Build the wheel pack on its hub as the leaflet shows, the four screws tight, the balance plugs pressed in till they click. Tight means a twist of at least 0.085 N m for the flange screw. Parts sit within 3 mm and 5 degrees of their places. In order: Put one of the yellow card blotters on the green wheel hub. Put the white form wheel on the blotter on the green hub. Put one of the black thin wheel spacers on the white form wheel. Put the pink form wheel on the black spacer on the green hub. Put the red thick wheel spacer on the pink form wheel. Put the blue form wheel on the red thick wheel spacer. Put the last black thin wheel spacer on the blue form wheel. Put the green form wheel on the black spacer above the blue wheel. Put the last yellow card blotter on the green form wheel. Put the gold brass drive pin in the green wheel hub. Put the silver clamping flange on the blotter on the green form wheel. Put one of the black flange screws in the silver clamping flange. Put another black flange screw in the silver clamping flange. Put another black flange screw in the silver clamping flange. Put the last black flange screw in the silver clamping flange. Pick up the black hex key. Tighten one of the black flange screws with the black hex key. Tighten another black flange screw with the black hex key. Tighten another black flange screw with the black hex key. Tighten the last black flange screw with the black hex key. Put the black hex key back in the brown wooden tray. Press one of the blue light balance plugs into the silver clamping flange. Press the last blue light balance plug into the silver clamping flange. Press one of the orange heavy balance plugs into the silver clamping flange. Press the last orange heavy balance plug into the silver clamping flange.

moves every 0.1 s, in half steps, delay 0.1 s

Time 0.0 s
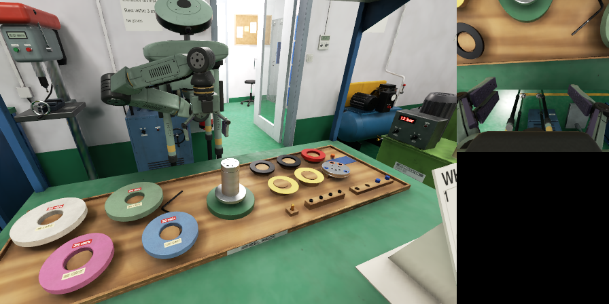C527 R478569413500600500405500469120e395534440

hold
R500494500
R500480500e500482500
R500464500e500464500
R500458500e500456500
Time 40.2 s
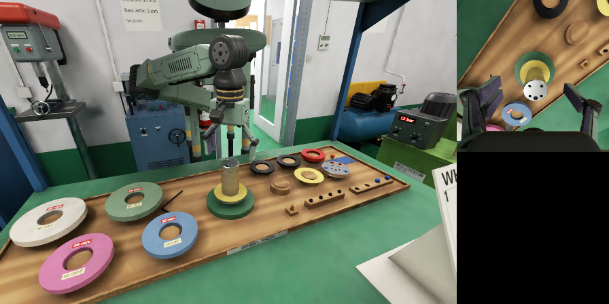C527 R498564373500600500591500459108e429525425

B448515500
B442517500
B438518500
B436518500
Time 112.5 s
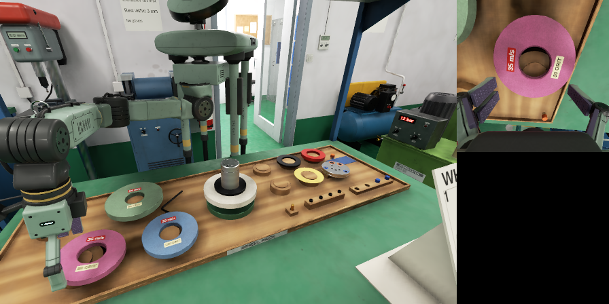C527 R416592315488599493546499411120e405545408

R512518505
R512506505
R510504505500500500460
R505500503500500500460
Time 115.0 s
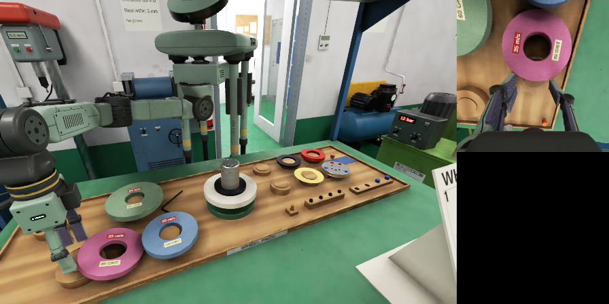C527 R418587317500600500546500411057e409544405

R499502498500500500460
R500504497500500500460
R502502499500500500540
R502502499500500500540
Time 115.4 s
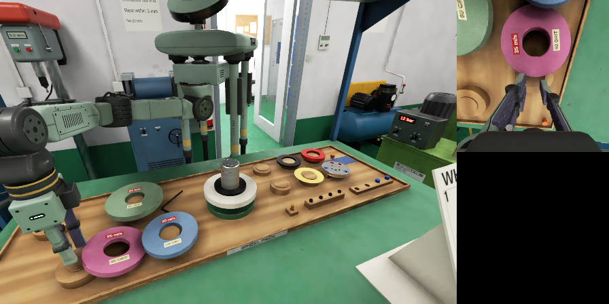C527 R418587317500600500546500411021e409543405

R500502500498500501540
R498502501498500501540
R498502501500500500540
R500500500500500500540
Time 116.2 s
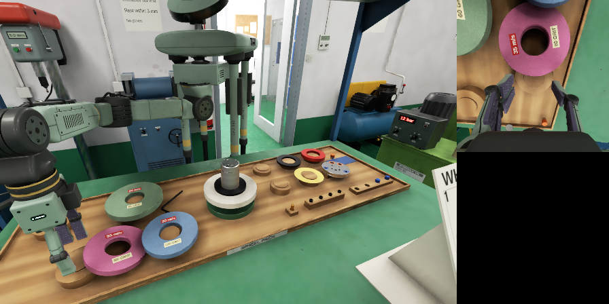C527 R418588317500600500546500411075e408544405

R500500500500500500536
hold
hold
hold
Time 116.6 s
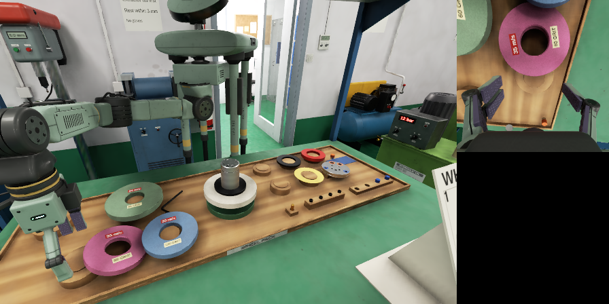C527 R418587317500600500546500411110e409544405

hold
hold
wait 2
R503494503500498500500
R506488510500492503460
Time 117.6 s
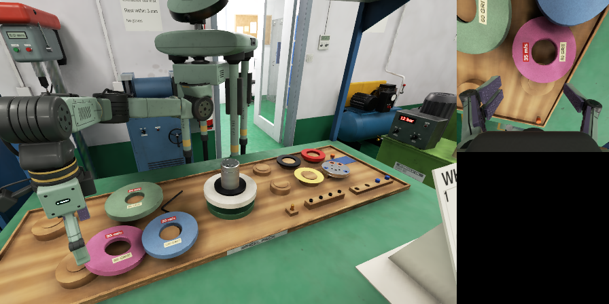C527 R423584322491600498563504423104e405542408

R529496543497452521460
R524500534497462515461
R517504523498474510500
R508504512500486506500
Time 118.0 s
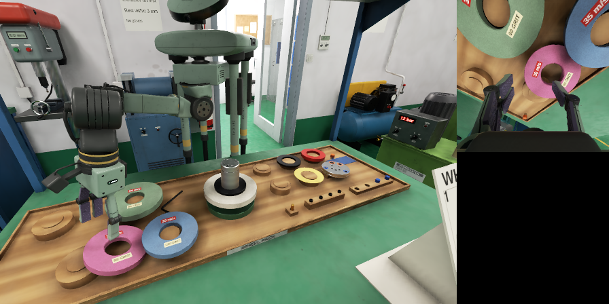C527 R428583331479597490583513446068e399538415

hold
R501502502
hold
hold
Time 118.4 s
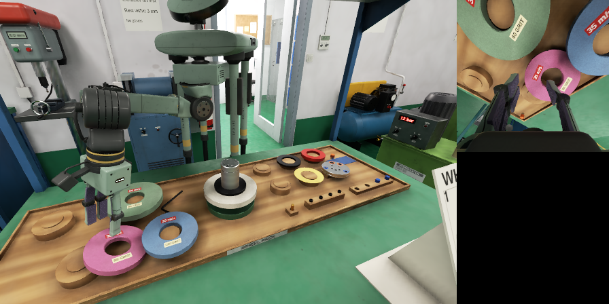C527 R429584332478597489585514449052e398538416

R499510498
R497522497
R493530495
R492532497e494510502
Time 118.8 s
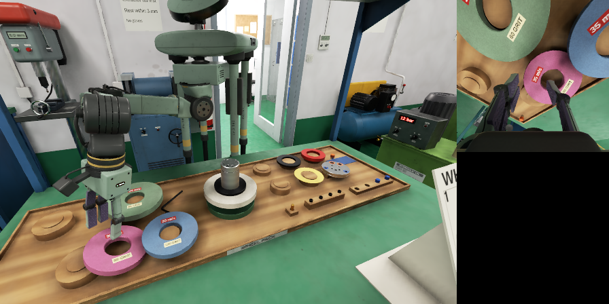C527 R429587331478597490585514449052e398539416

R493524498499500498500
R496514498499500498460
R499508498500500500460
R500504500500500500460
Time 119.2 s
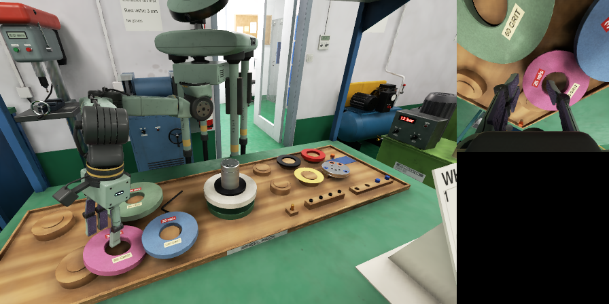C527 R427591331478597489585513449050e397541416

R500500500500500500460
R500498500500500500461
hold
hold
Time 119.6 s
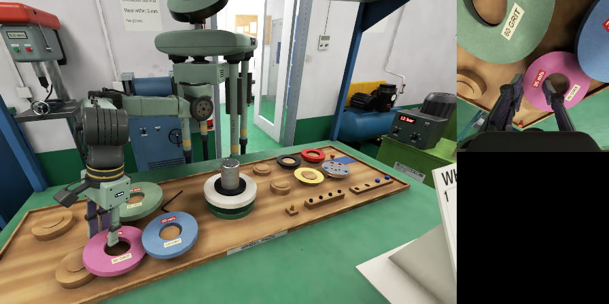C527 R427591331478597489585514449038e397541416

hold
hold
hold
R500496500
R497492500
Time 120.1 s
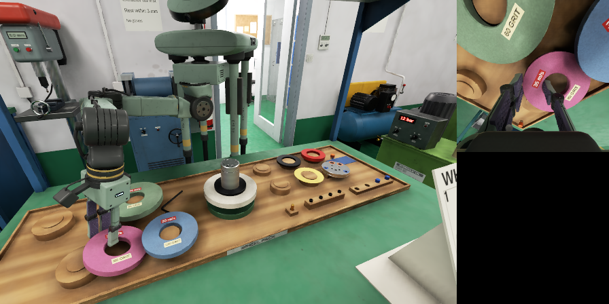C527 R427591331478597489585514449038e397541416

R490490495
R482492492
R481490490500502497500
R482486492500504494500
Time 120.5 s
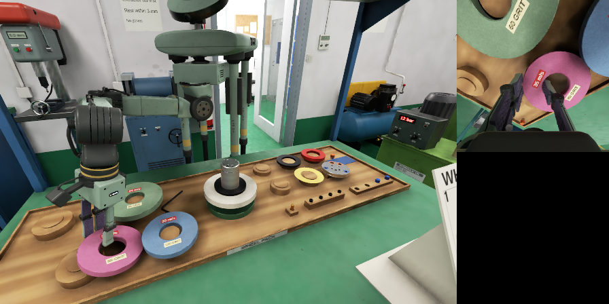C527 R425590330478597490585514449038e397541416

R490482495502508487500
R496480501506512482500
R501478504509514479500
R501478504509516479500
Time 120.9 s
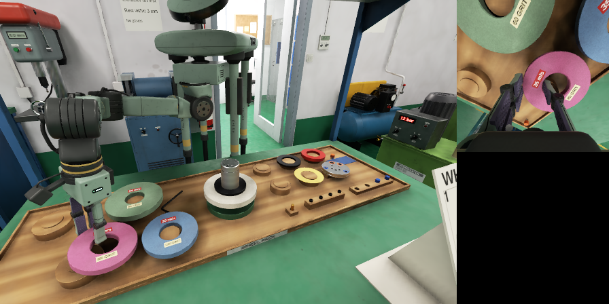C527 R423586329487599494582507444038e397542416

R500478503507514481500
R498482501505512485500
R500488500
R500494500500502497500
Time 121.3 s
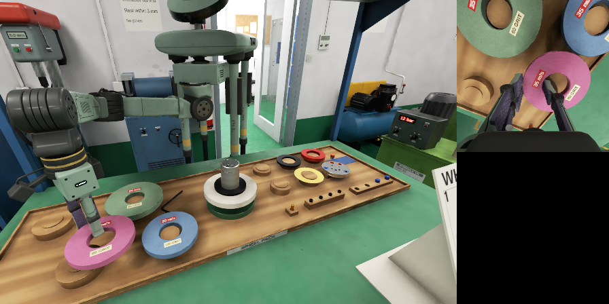C527 R423583329500600500577500436038e398542414

R500498500
hold
B499499500
B495495500
B487488500
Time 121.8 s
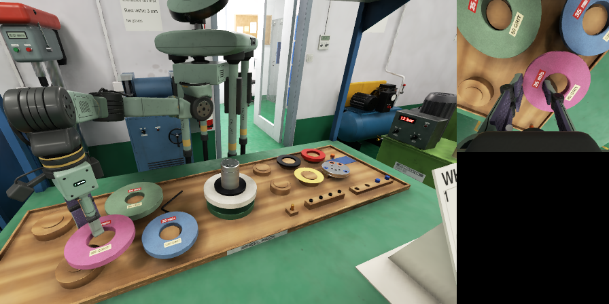C527 R423583330500600500577500436038e399542414

R500496503499500498500 B477479500
B469471499
B463465499
B460463499
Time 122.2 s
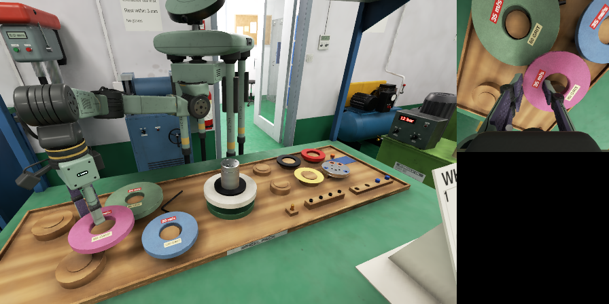C527 R418583340500600500577500436038e393542425

B461463500
B465467500
B470472500
B477479500
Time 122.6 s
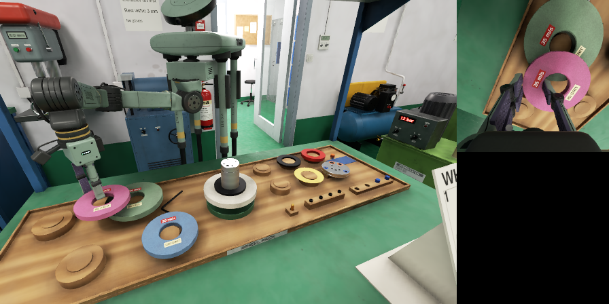C527 R407582360500600500577499436038e383542445

B486487500
hold
hold
hold
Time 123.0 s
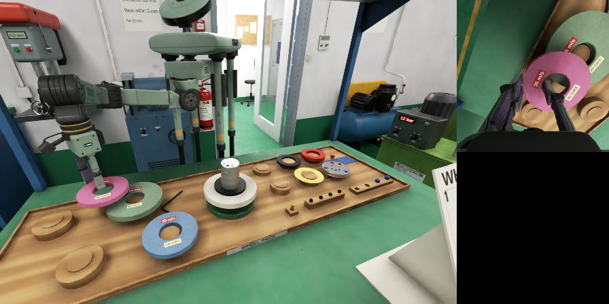C527 R403582369500600500577499436038e379542454

hold
hold
hold
hold
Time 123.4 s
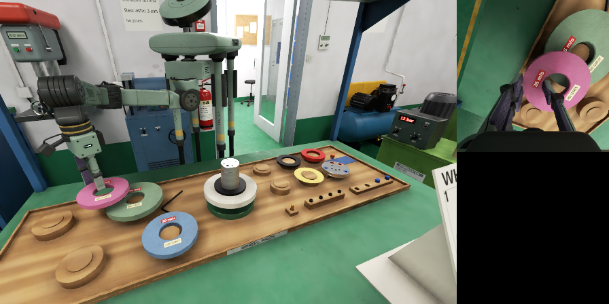C527 R403583368500600500577500436038e379542453

R497498497500508500500
R491500492499518498500
R483502486499536498500
R476504481499552498500
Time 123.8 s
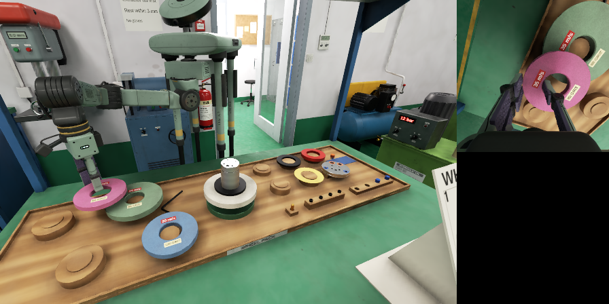C527 R402583367501600500570499429038e379542453

R472506477500562500500e512500490
R468508472500570500500e517496486
R467508471499572498500e517496486
R465508472497570500500
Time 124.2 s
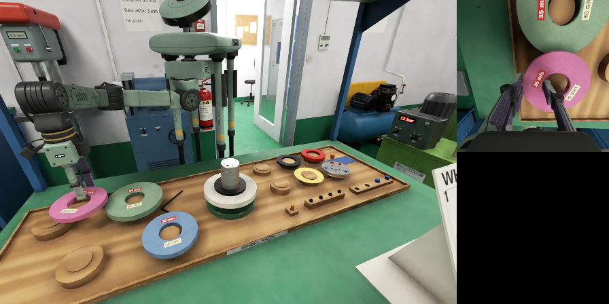C527 R396585362501600500530500405038e382543450

R467508473498566501500
R472510477498558501500
R481508484498542501500
R489502491497524500500
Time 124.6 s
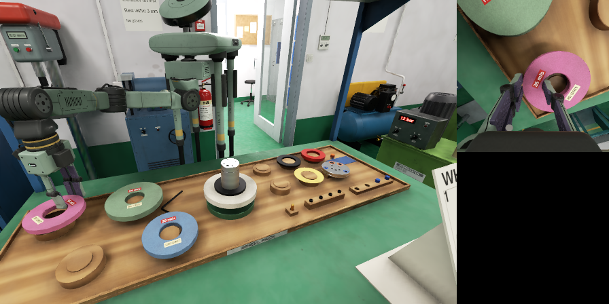C527 R389587357501600500484500401038e386543446

R495500494497512500500
hold
R500498500
hold
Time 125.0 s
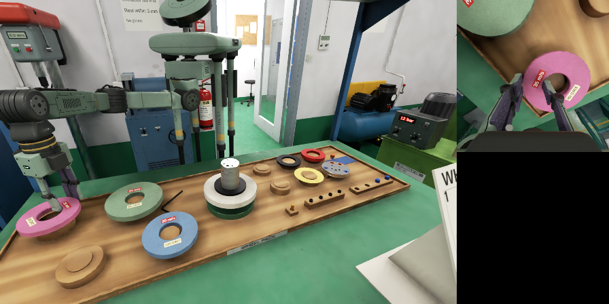C527 R388588356501600499476499403038e387544445

hold
hold
R500502500
R499508498498500501500
R497512500
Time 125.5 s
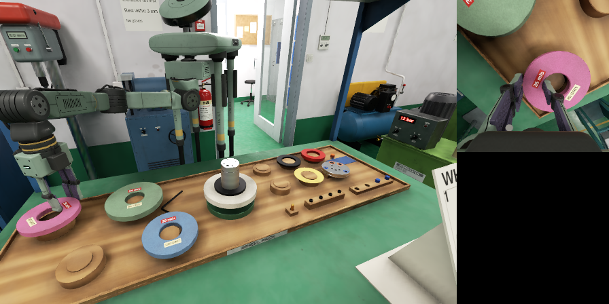C527 R388588356501600499476499403038e387544445

R497512500
R500510500
R500506500
R500502500
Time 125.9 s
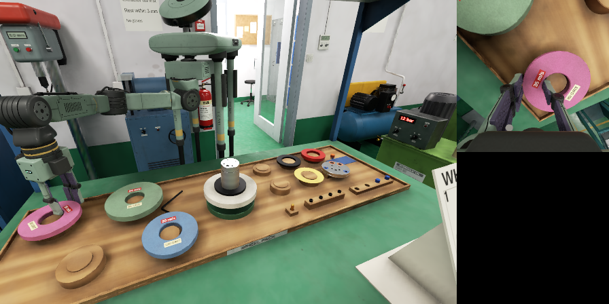C527 R388591356500600499476499403038e386546445

hold
hold
R499502498500500500515
R499502498500500500512
R500502500
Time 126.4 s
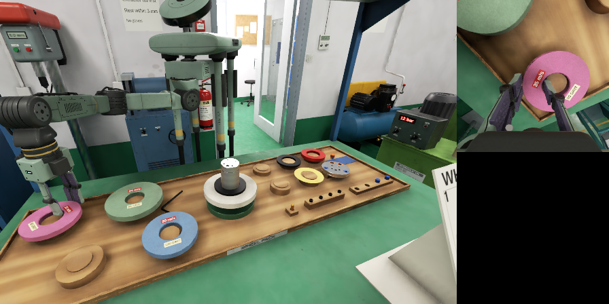C527 R388591356500600499476499403042e386546445

hold
hold
hold
R500496500
R500488500
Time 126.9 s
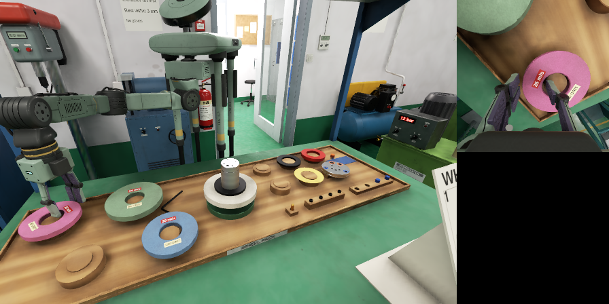C527 R388591356500600498476498403050e386546445

R503478497494500502500e494484508
R506470498485502505500e474482528
R507466496470506508477e446484554
R512470495455508512500
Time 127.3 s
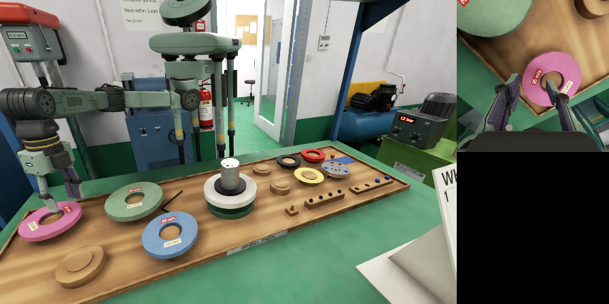C527 R388586355497600491475490404050e384544448

R513476497445508516500
R514480501438508517500
R512486511435508519500
R511492519436508521500e445514587
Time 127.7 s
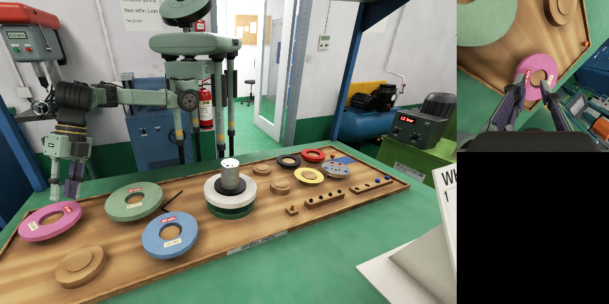C527 R391581355483586452473449418027e369543464

R512504532437508522500
R513516542439508521500
R514530546443508520500
R513540542455506518500
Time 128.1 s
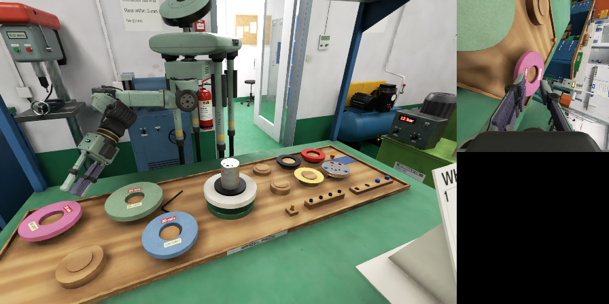C527 R393583362468552421481415452027e359549481

R509538529471504512500
R506528516485502505500
R501516507
hold
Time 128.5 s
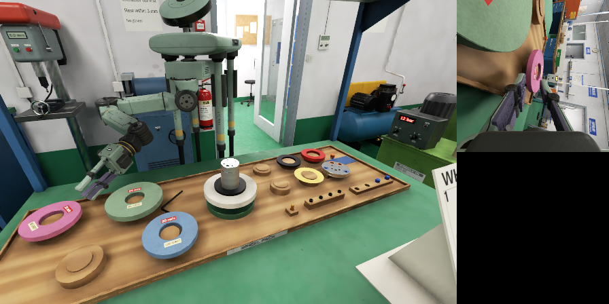C527 R395590368463534414486406469027e357563487

R499502498
hold
hold
hold
R496502493
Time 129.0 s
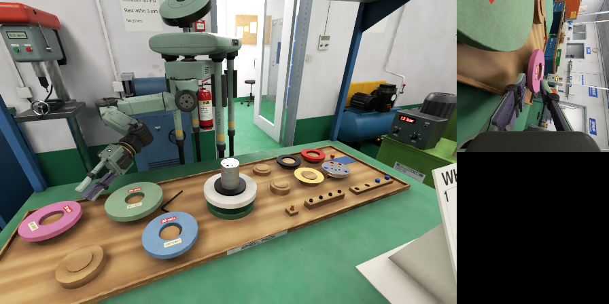C527 R395590368463535414486406468027e357563487

R493506485
R490510477498500501500
R486512472
R488512474e507496483
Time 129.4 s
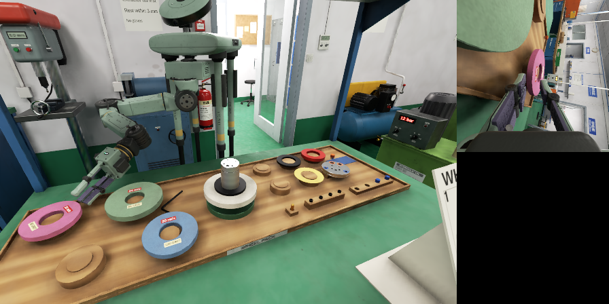C527 R393592364462534414486406469027e357564485

R489510478e505496488
R493506485e505502490
R495504488500500500473e502506496
R498502494
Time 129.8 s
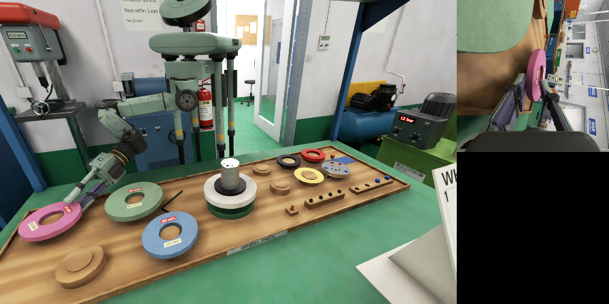C527 R391594360462534414486406469027e358564483

R499500498
hold
hold
hold
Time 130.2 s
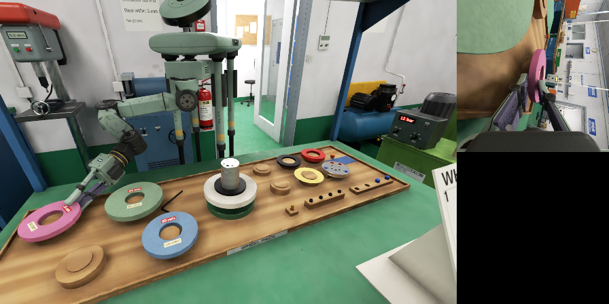C527 R391594359462533414487406469017e358565483

hold
hold
hold
hold
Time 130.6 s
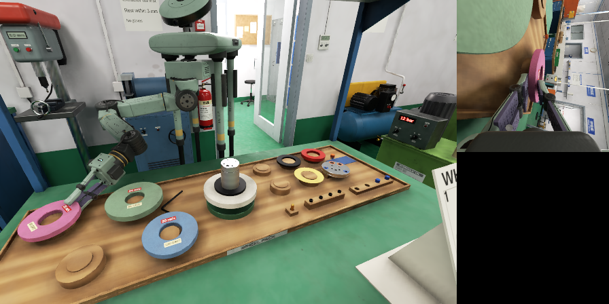C527 R391593359462532413487405470016e358565483

R501502502500500500500
R503500500494500502500
R503500503488500505500
R503498503485500507500
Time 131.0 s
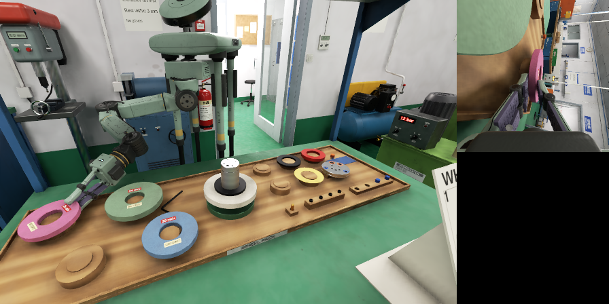C527 R391593359461528412489404474015e358567483

R504494505481500509500
R504488505478500508500
R503484503478498508500
R503476503479500510500
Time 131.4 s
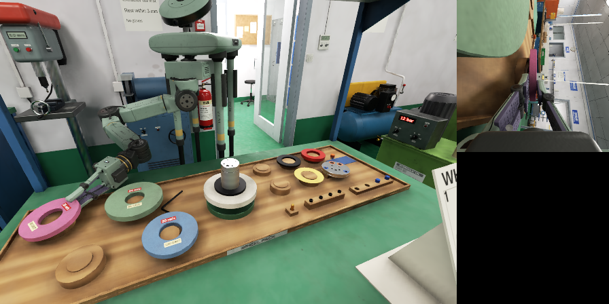C527 R392592360460513409495401489013e359573484

R501478504482500507500e501508502
R501486502487500506500e500502500
R498490501e500506503
R500496500e500508503
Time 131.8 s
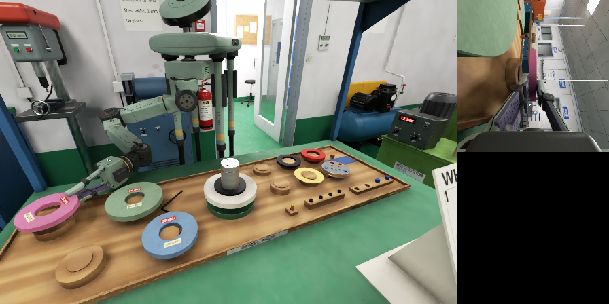C527 R392588360460501408500400499013e359576485

Re500502500
hold
R501496502
R507492502498498501500
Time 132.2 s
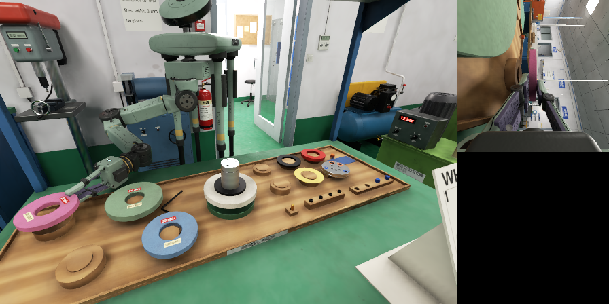C527 R392588360460501409500400499013e359576485

R518484503496494501500
R542476506497488500500
R567470513498482501500
R592466518498474501500e499474493
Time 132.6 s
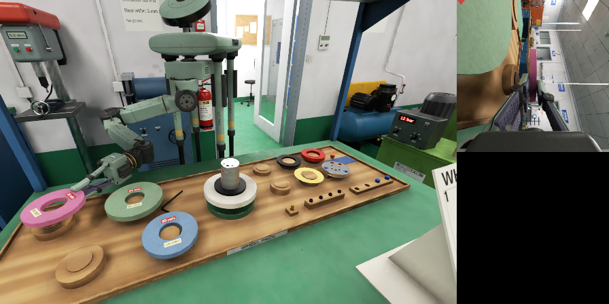C527 R398584361465500406500400500013e359576485

R606466522498470501500
R612464522498468501500
R612464522497468500500
R615462523497468500500e508476475
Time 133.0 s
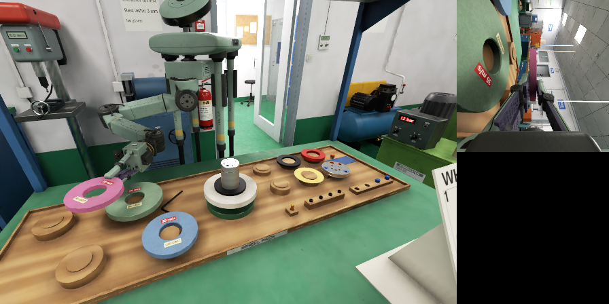C527 R420577366486500401501400500013e359570483

R617464526500468500500
R617466526498468501500
R616466524497468500500
R616470524497468500500e519482460
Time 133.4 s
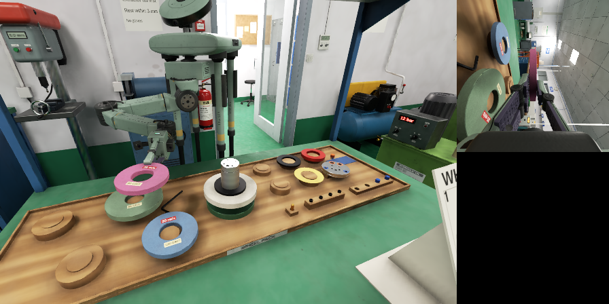C527 R445570371510500401501400500013e361565477

R614470525498468501500e522474458
R617474528500468500500e526480454
R616480527499468498500e529488451
R609486525497470500500
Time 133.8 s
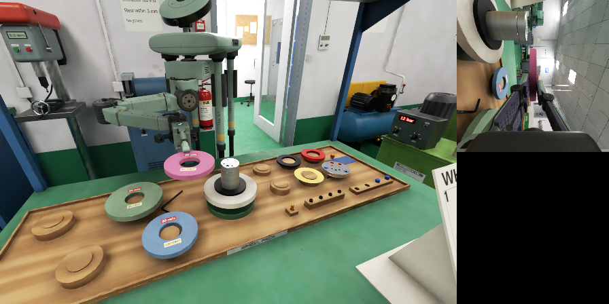C527 R471564376533501406501400500013e365560468

R592492521497474500500
R568494518499478498500
R542498512499486498500
R518498506
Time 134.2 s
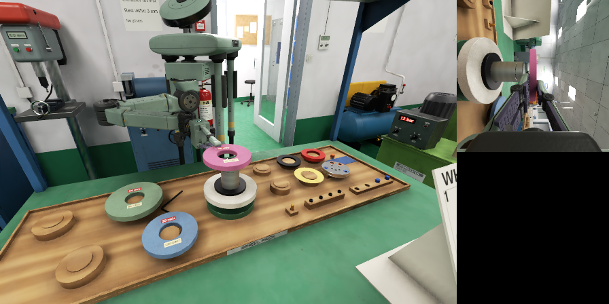C527 R488563380549500413501400500013e371559459

hold
hold
hold
hold
R499500498505500503500
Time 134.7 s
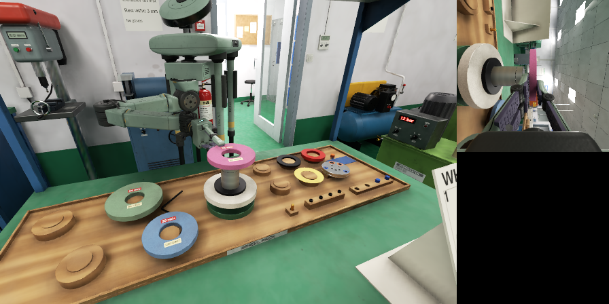C527 R490563381550500414501400501013e372560458

R499498496514500507500
R499496496515500508500
R502496496514500507500
R500502497508500503500
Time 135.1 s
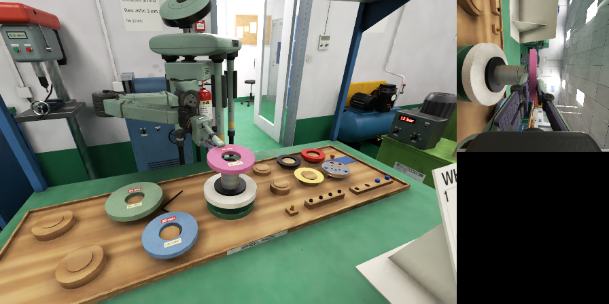C527 R490563380550511414506401491013e373550459

R499508498
R498510501
R498506501
R498502504
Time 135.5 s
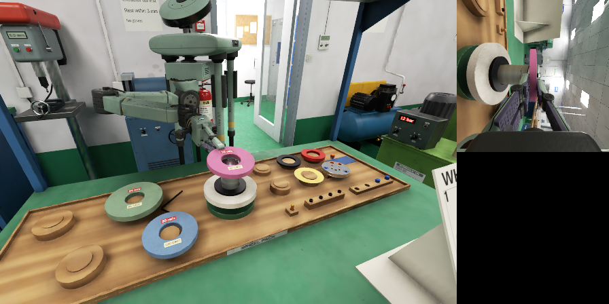C527 R490565380550514415507401488013e373547459

R497502505
R497502505
R495500504
R496504501492500497500
